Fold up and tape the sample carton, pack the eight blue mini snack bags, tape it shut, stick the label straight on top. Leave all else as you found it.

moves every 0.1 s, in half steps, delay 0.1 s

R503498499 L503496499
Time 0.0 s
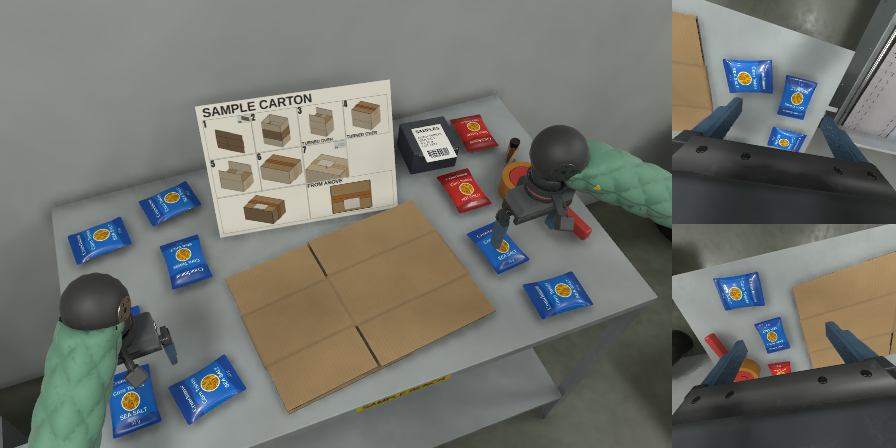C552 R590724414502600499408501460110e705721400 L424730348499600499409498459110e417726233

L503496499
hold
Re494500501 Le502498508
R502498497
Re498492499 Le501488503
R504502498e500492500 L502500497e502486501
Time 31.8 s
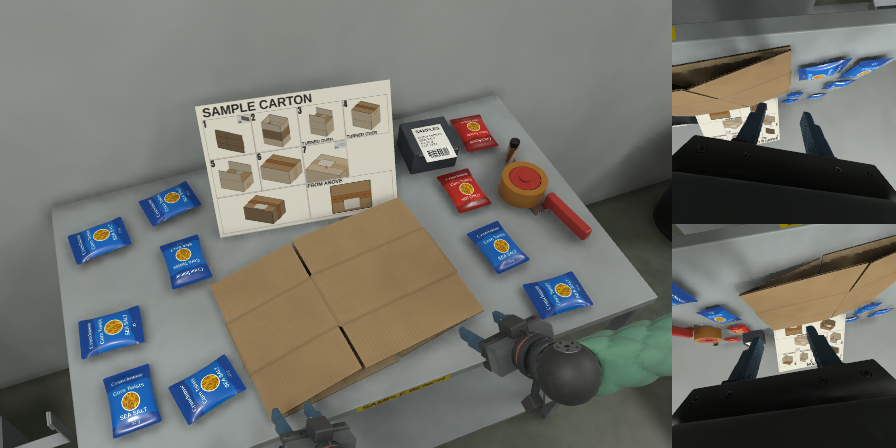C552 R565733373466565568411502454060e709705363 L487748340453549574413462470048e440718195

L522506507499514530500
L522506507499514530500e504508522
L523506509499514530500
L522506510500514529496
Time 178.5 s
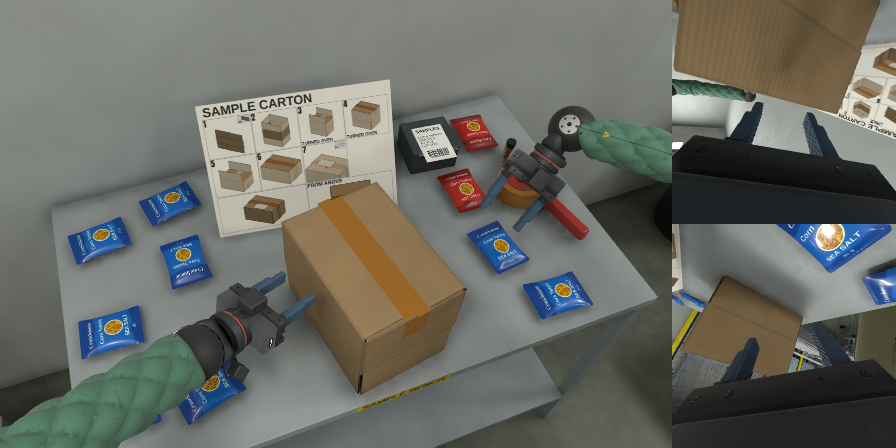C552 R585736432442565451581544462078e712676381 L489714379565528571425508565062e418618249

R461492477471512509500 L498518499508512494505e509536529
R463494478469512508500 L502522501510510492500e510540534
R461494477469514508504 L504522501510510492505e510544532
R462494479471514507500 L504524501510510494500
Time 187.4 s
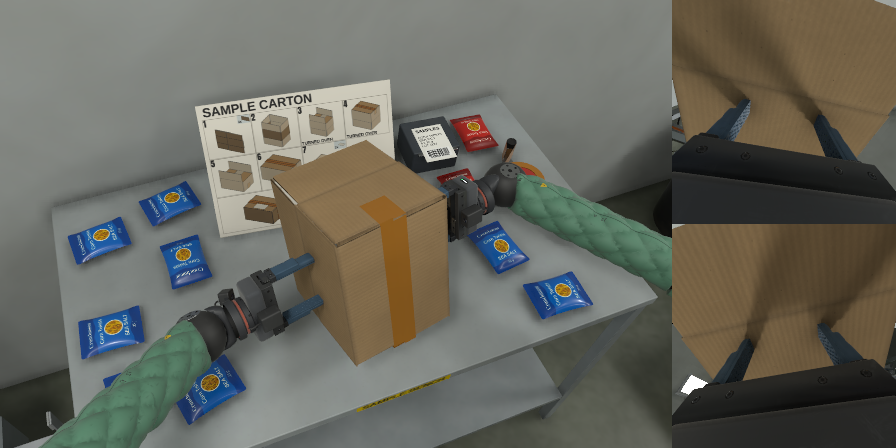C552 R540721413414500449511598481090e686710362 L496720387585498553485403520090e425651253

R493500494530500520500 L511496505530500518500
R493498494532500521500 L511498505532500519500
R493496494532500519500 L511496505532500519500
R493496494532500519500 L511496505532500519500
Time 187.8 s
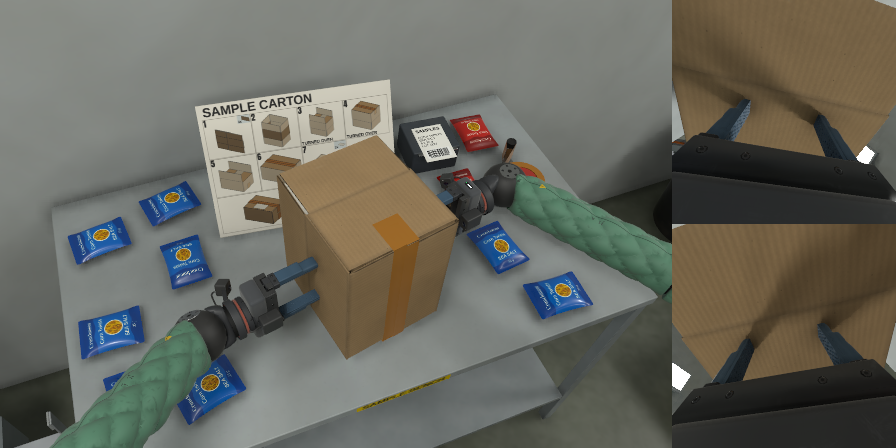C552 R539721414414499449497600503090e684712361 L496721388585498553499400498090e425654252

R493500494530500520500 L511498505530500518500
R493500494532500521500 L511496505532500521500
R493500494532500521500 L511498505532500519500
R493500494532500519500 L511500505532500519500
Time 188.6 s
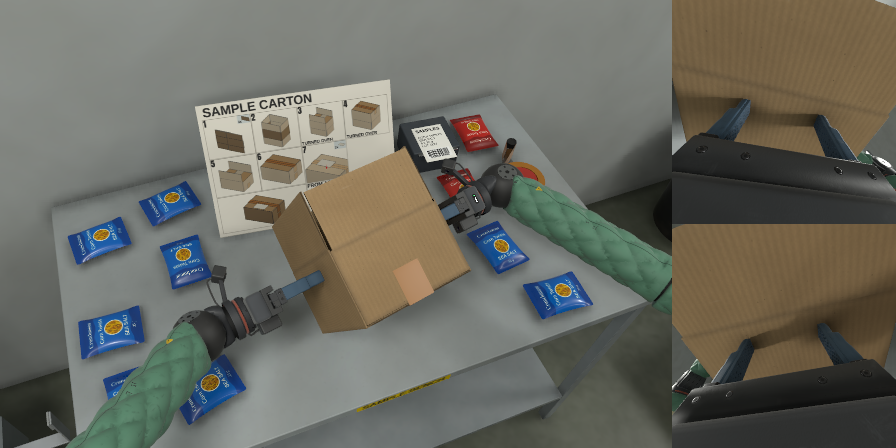C552 R538723415414499448472585545090e680716357 L495723389586498552524414456090e427662249

R493508494532500521500 L511508505532500519500
R493508494532500519500 L512510503532498519500
R494514492530500518500 L514512502530498518500
R493518496530498520500 L511516505530500518500
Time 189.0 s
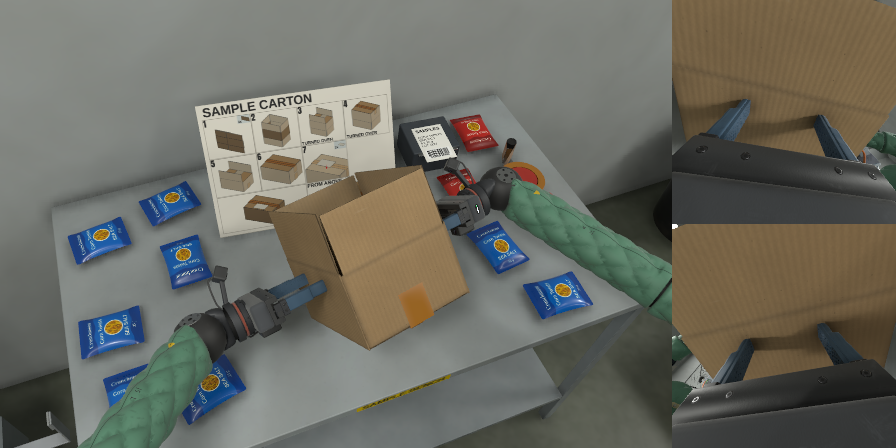C552 R538726416415499448461568562090e677718355 L495725389586498552535430438090e429667248

R493522496532500521500 L511518507532500521500
R493520496532500519500 L509522505532500519500
R493522494532500519500 L511522505532500519500
R493524494532500519500 L511524505530500518500
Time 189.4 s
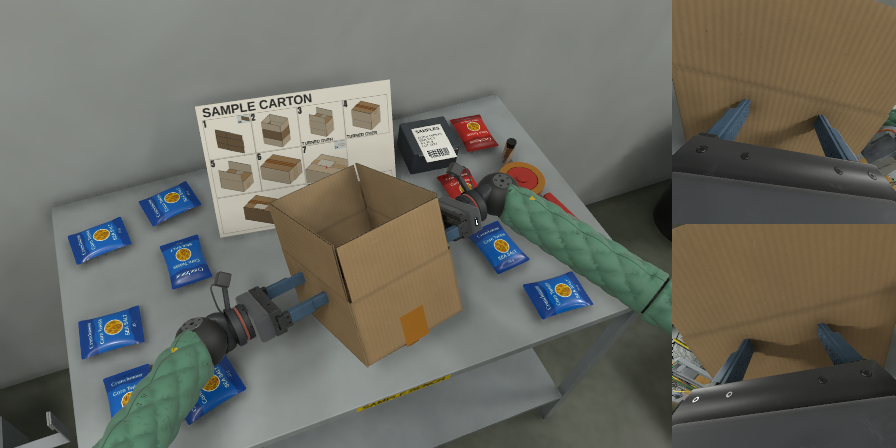C552 R538731416415499448453547575090e674720353 L495730390586498551544450425090e432672248

R493532494532500521500 L511528505532500519500
R493536494530500520500 L511534505532500519500
R493534494530500518500 L511534505530500518500
R495530495529500516500 L511532505529500516500
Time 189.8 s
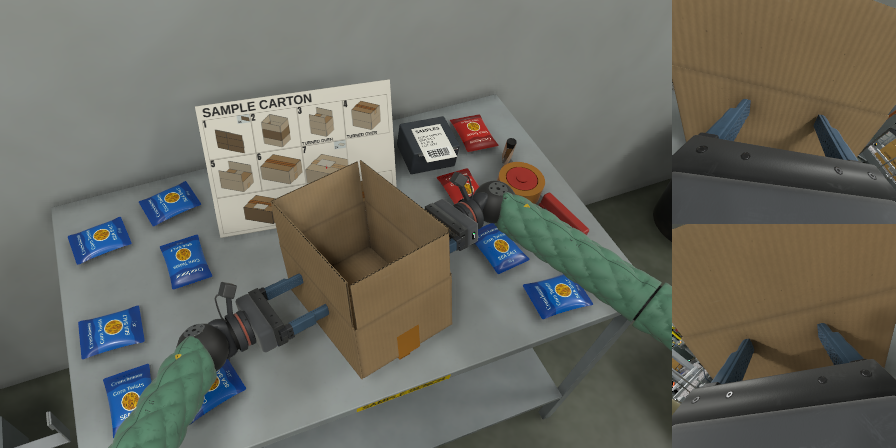C552 R537738417415499448449522583090e670722350 L494737390586499550549475416090e435679248

R493526496525498515500 L512524503525498515500
R493522496521498514500 L512522503522498512500
R493514494518500511500 L509514505518500511500
R494512492512500507500 L512512503512500507500
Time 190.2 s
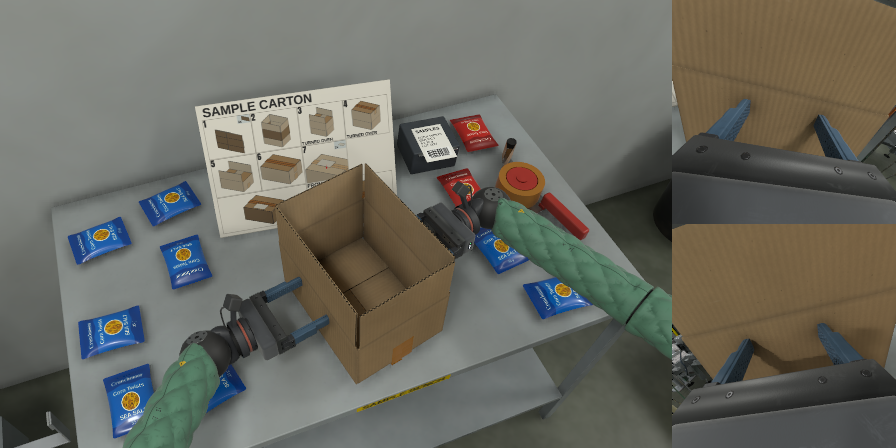C552 R537743417415499447447504585090e667723350 L494742390586499551551492414090e438684248

R494508492509500506500 L514506504509500505500
R494502492505500503500 L512500503505500503500
hold
hold
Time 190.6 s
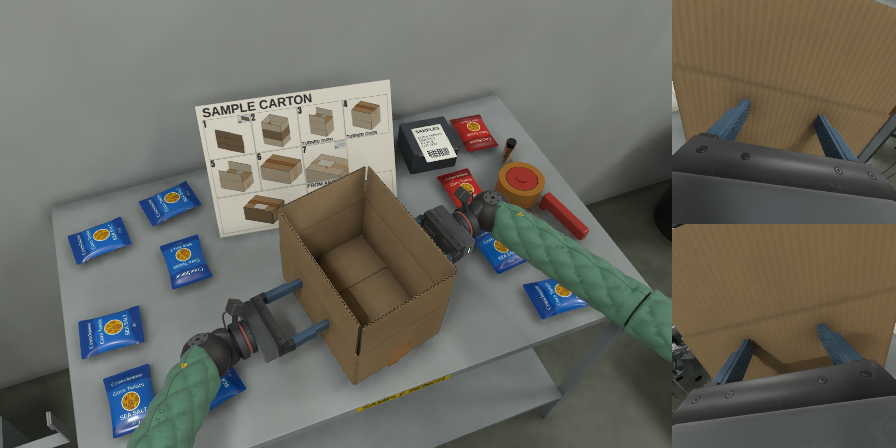C552 R537744417415499447447500585090e667724349 L494744390586500551551497414090e439685248

hold
R494498492 L514498504
R494504492 L512502503
R494510492 L512508503
R493514494 L512512503
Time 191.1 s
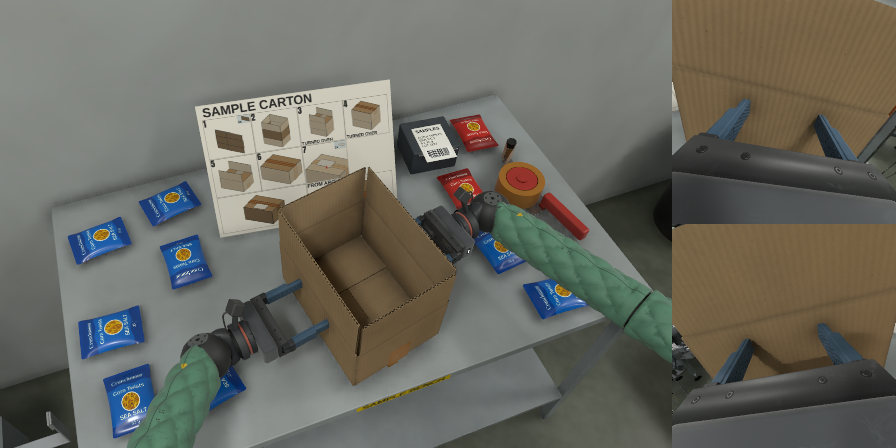C552 R537745417415499447447500585090e666724349 L494745390586500551551497414090e439685248

R495516495 L514514504
R496512493 L514512504
R494512492 L514512504
R494510492 L512510503
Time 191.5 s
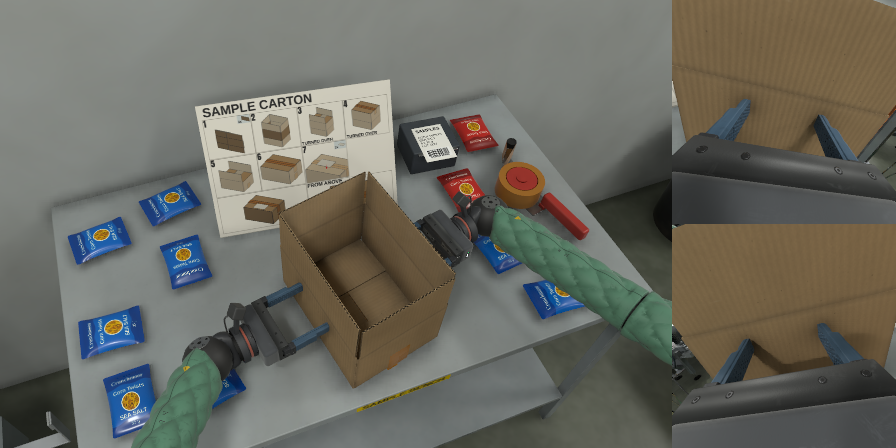C552 R537749417415499447447500585090e665724349 L494748390586500551551497414090e441687249

R494506492 L512506503
R494504492 L512504503
R494502492
L512502503
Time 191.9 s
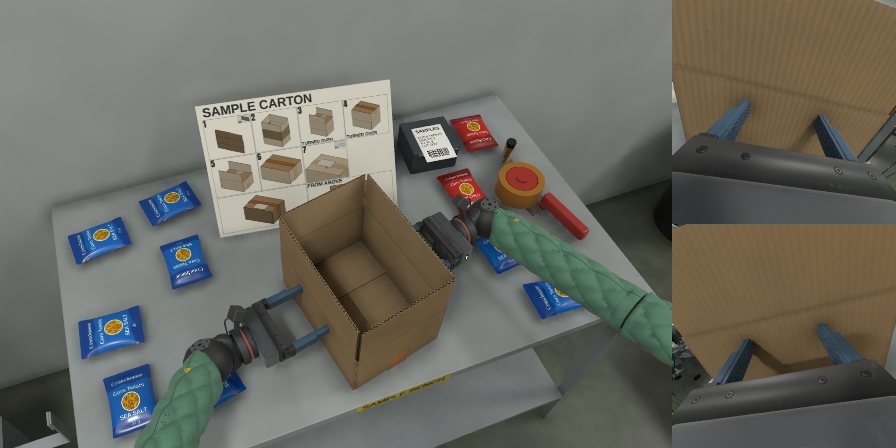C552 R537750417415499447447500585090e664724349 L494750390586499551551497414090e442688250

hold
hold
R502500499 L501500498
R515498504502500499504 L488498491499500502504
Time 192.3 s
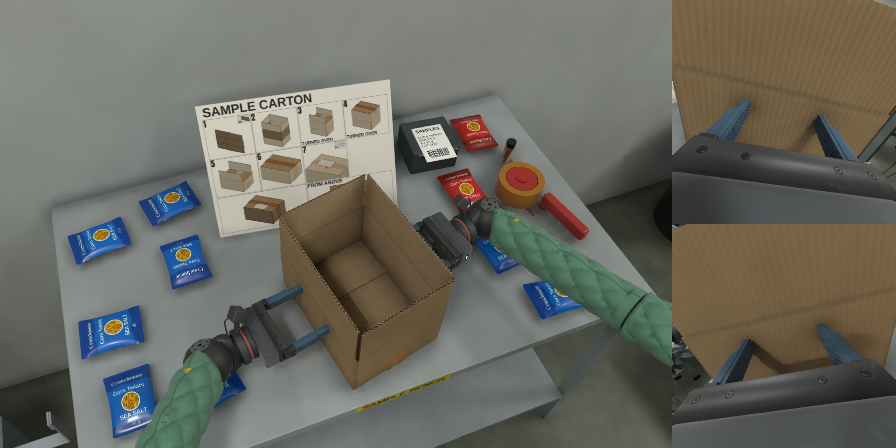C552 R537750417415499447447500585090e664724349 L494750390586499551550497414090e442688250

R534494513503500497500 L472494480499500504500
R550488515505500491500 L462488473495500509500
R561488510509502482500 L460488471489498518500
R564490502513504475500 L465488474486498523500
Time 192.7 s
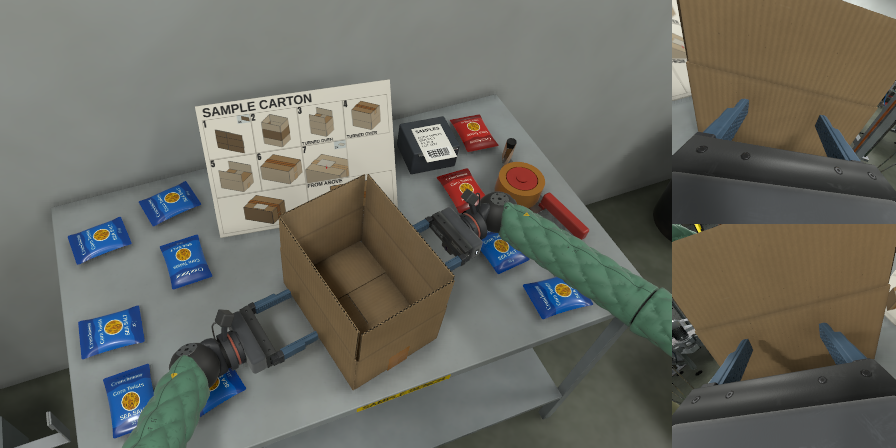C552 R545749420415507448447500585094e673722350 L487749386586506551551497414094e437683245

R563492498514504473500 L467494475482500528500
R559494495514504473505 L468494479482500528505
R555496494512504470500 L470494480482500528500e469436508
R555494494512504470508 L470494480482500528503
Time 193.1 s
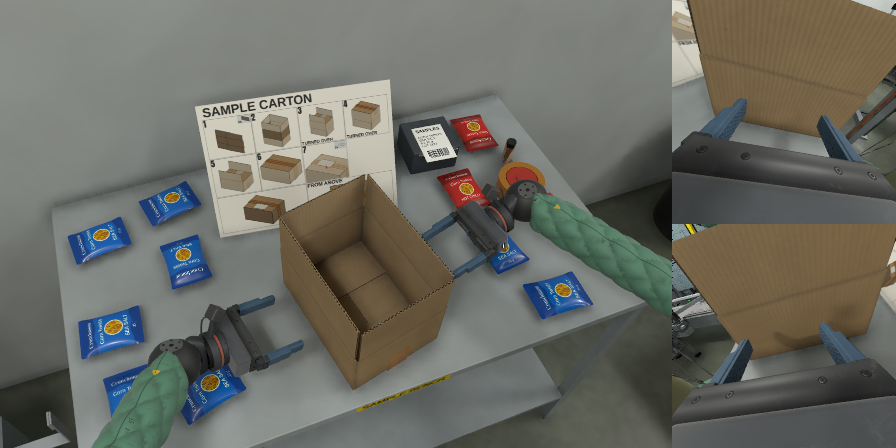C552 R558749419417529452451503587094e691718352 L480748381582529549552496415099e430670242

R555492496514504471500 L470494480482500528500
R559494497514504471500 L470496480482500528500
R557492497514502471500 L472494480482500528500
R557492497514502471505 L468494479482498528505
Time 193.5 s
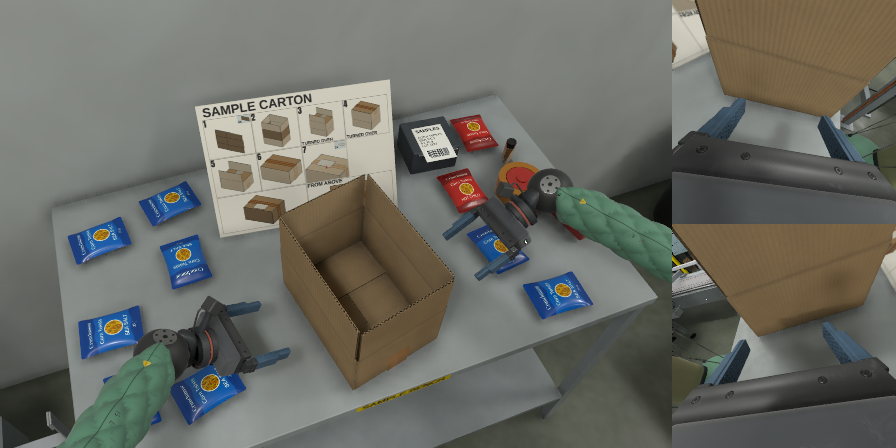C552 R569748419425551458454504589102e705711355 L473748378574551544554496416102e424656241

R557492495514504471500 L469496477480498528500
R559494495514504471500 L469498477480500528500
R558498493512504470500e534468513 L470500480482500528500
R558502493512504470500e530470512 L470502480482500528500
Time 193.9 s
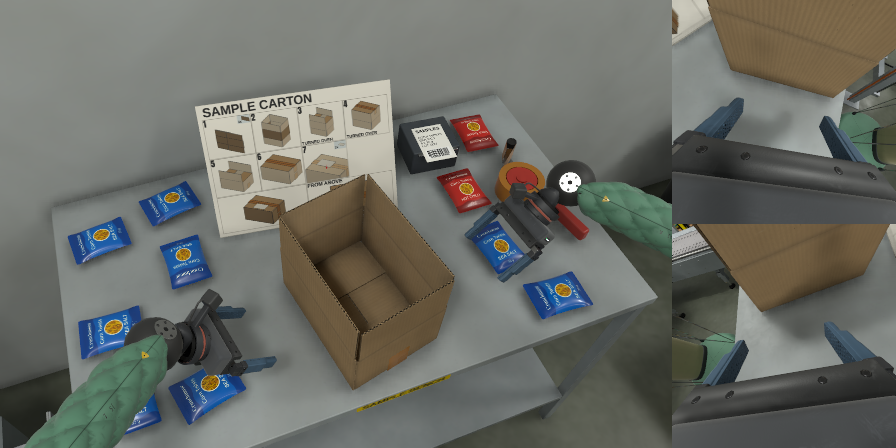C552 R580747418436569466457505590107e717702357 L467748373562569537555496417107e421644242

R558508491512504470500e528472512 L471506478482500528500e495452536
R560510493514502471500 L470508480482500528500e497454541
R562514494515502469500 L470512480480500528500
R562516494514504471500 L470514480480500528500
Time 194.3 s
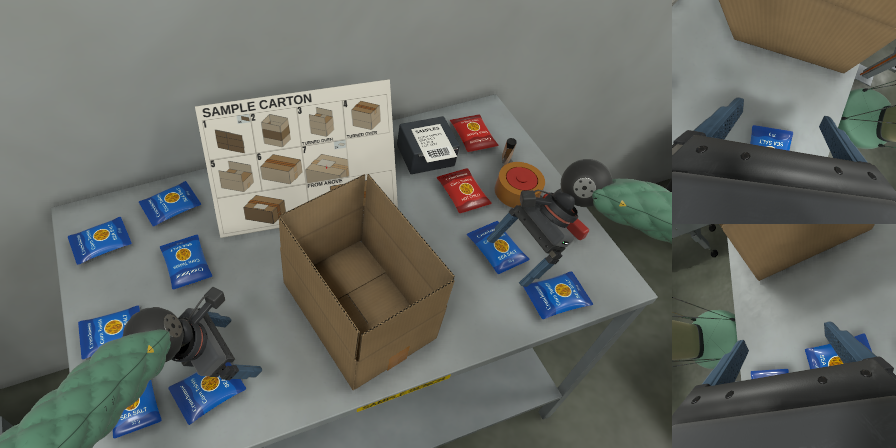C552 R593750417452584475461505592107e725696359 L460751369547584527556496418107e419634247

R560518493514504471500 L470518480482498528500
R560520491514504471500 L468518479482498528500
R559522489513504468500 L469518477482500530500
R561524489513504468500 L471518476480500530500
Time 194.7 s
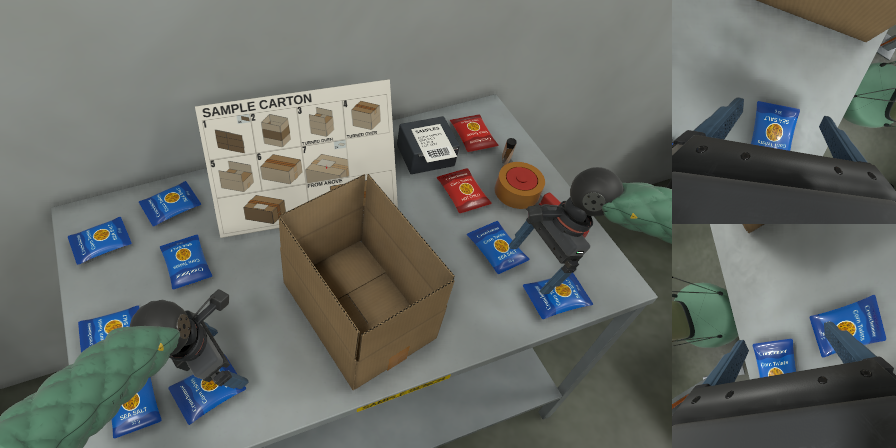C552 R605755416471594485465504593107e731690359 L453755365529594516558496419107e420628253

R559522487514502471500 L471518478482500528500
R561522487514502471500 L468518479482498528500
R555518490511504474500 L472512480485500525500e510512534
R544512491510504478500 L479508484486500521500e509518527
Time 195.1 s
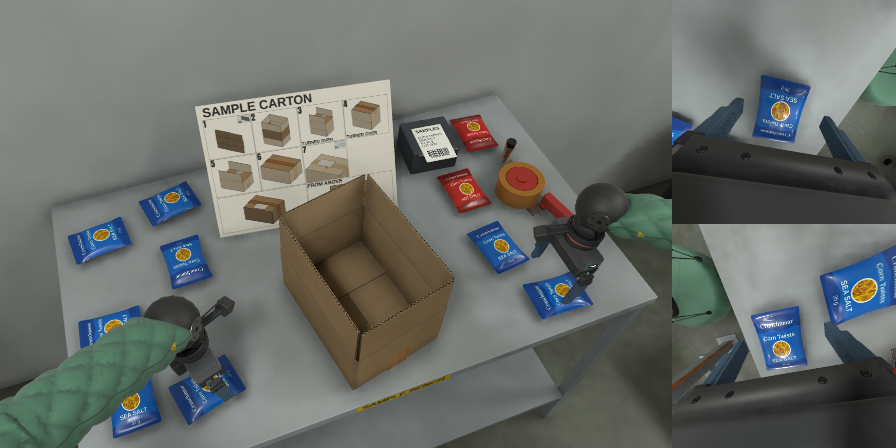C552 R616760414490599494467502594107e735687359 L447759361510599505559498419107e421625259

R535508493509502484500 L484510483490500516500e509514527
R524504494505500489500 L489504493493500511500
R513502497502500492500
hold
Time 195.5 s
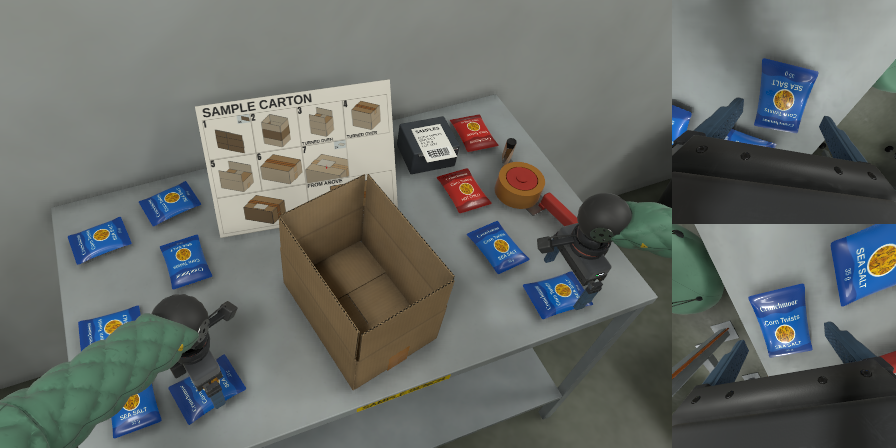C552 R622761413499600499468501595107e736686359 L444761359502600499559498419107e421626261

L501496498499500502500
hold
hold
hold
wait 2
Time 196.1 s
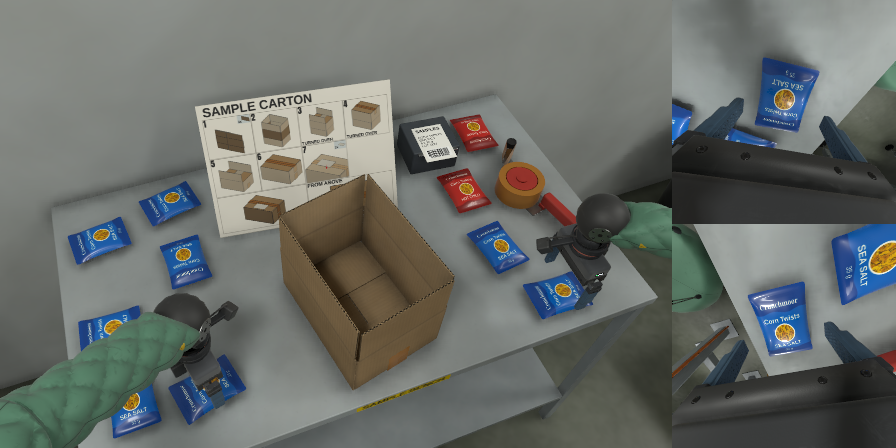C552 R622761413500600499468501595107e736686359 L444761359502600498559498419107e422626261

L501498498
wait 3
R501504496 L503504497
R501512496 L501510496
R503520497 L501520498
R502526499 L501526498
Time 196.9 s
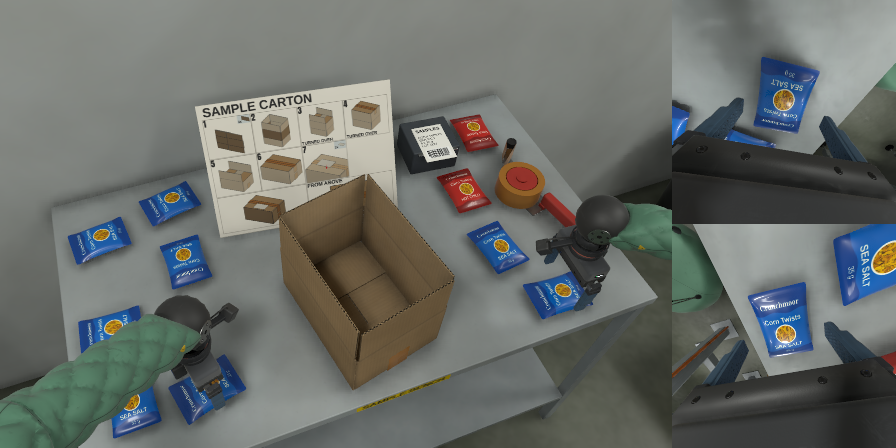C552 R622763413500600499468501595107e735687358 L444763359501600498559498419107e422627262

R503536497 L503536497
R503540497 L501540496
R505538497 L501536498
R502530501 L501530498
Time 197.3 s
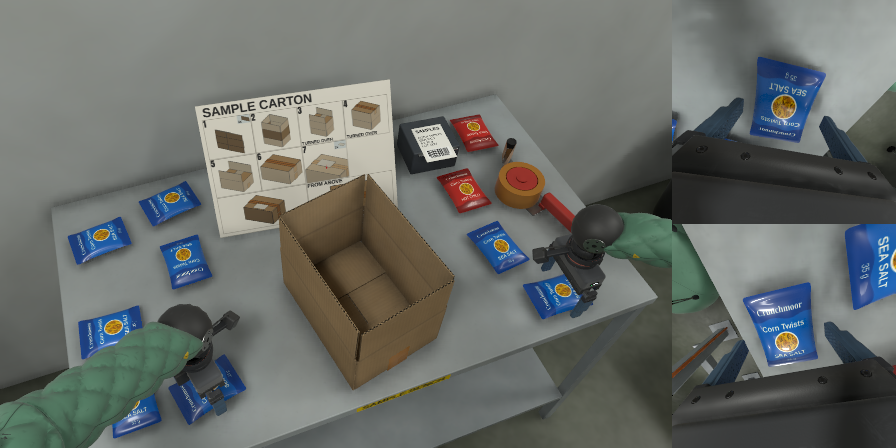C552 R622771412500600499468501595107e734690357 L444771358502600498559498419107e423632265

R502522499 L501522498
R501514498 L501514498
R501508498 L502506499
hold
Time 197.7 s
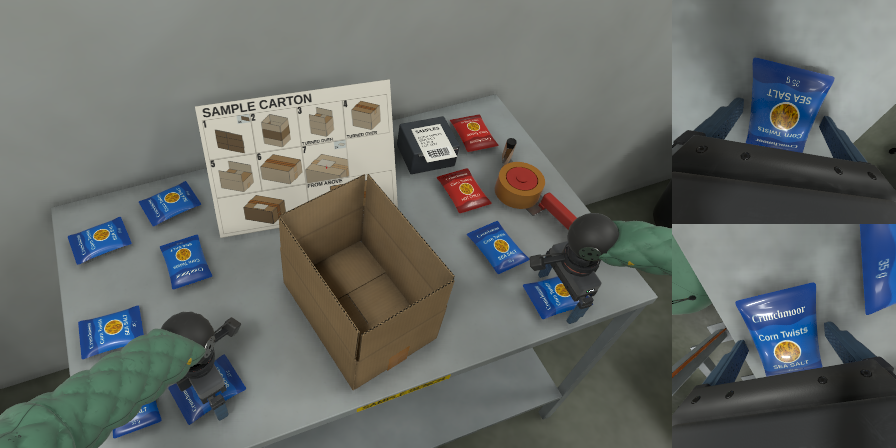C552 R622776413500600499468501595107e733691357 L443776358502600498559498419107e424634266

R502498499
hold
R502498499500500500497 L501498498500500500497
R501498498500500500508
hold
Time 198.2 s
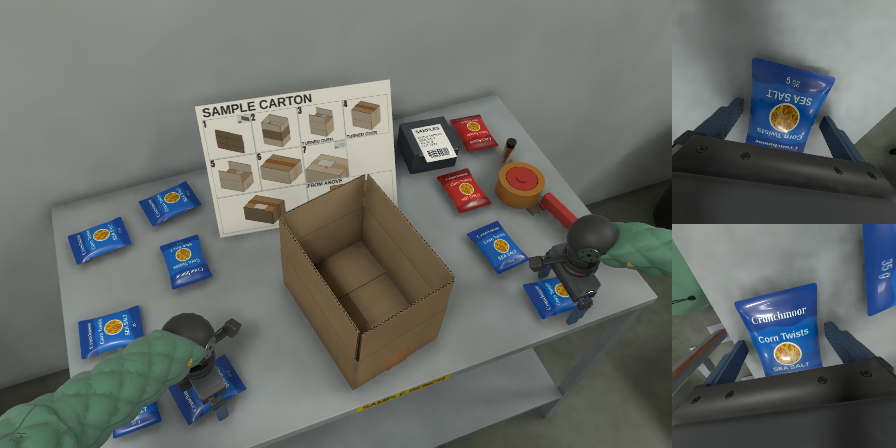C552 R622776412500600499468501595107e733691356 L443776358501600499559498419104e424634266

R500496500500500500508 L502498499500500500497
R502496501500500500508
L502498499500500500497
R502498499500500500497
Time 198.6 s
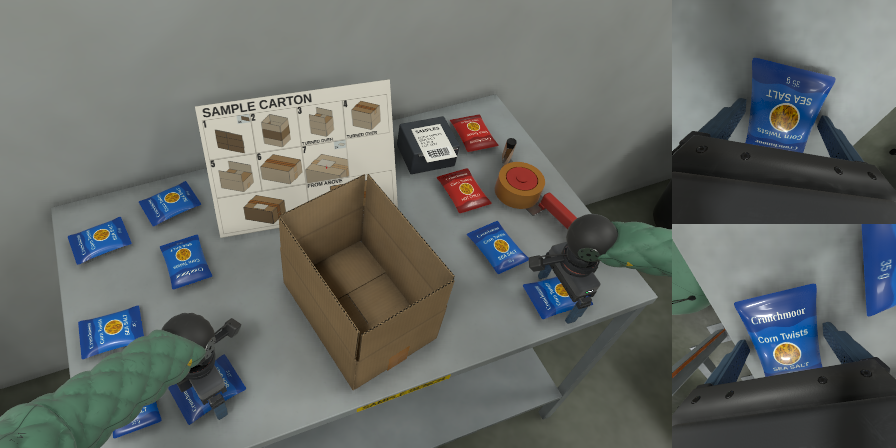C552 R622776413500600499468501595102e733691357 L444776359501600499559498419098e424634266

L501498498500500500497
R501498498500500500497
R501498498 L501498498500500500497
R501498498502500501497
